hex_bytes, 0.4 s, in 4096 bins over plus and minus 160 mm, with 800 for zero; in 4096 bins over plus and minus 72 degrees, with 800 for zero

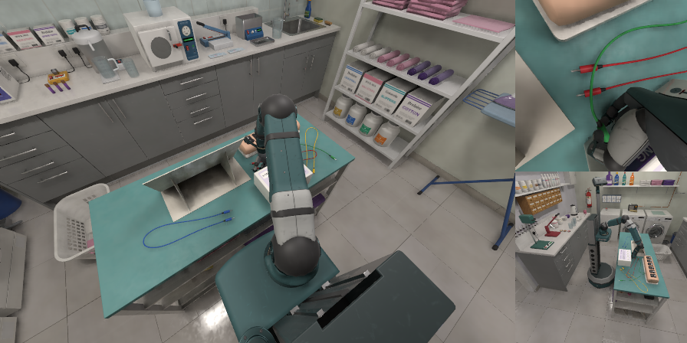R -1 781 564, -37 63 -68, 56 74 37, 0, tips 19 35 106, 19 55 108, 6 45 63. Base. Head -31 53. Camera 812, 0 80 60, 100 0 0

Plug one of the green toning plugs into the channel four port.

7C2806817800800800FFF80584B7D48117BC7CA800800800803800801800800
